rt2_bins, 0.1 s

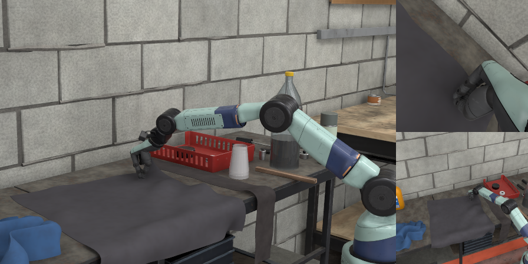R 735 -385 914, 2 -2 -100, 75 -66 3, 0, tips 16 33 122, 21 40 122, 5 37 116, -10 41 57, -22 40 52. Camera 687 1647 1524, -7 -97 -22, -100 7 2

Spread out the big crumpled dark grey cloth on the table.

0 128 128 128 128 128 128 255 128 131 127 128 128 128 127 127 128 128 128 128 128 128 128
